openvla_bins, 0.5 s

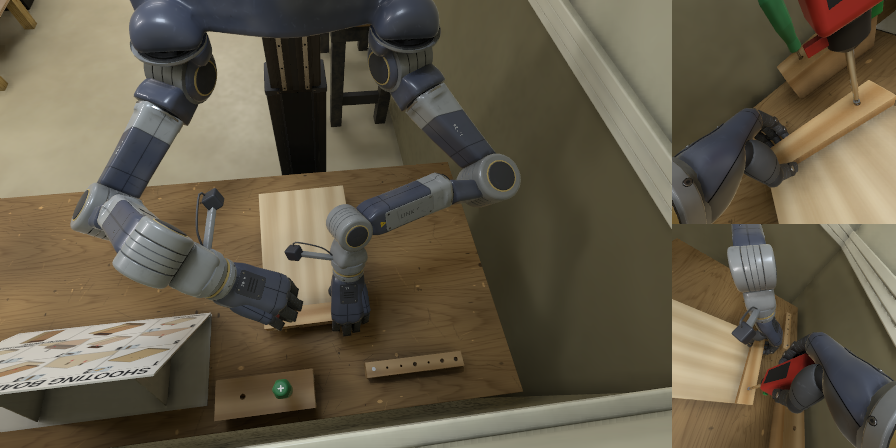R -110 129 601, -4 44 90, 99 16 -3, 35, tips 10 20 124, 20 70 125, 4 70 125, -13 71 122, -28 65 110. L 5 192 760, -6 39 92, -9 -92 38, 33, tips 15 -22 124, 23 -70 125, 4 -70 125, -12 -70 121, -28 -66 109. Base. Camera 819, 2 -46 -89

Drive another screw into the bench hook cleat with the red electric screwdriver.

129 128 129 128 129 131 54 128 128 128 128 128 128 128 128 128 127 130 129 128 128 128 128 128 128 128 128 128 49 128 128 128 128 128 128 128 128 128 128 128 128 128 128 128 128 128 128
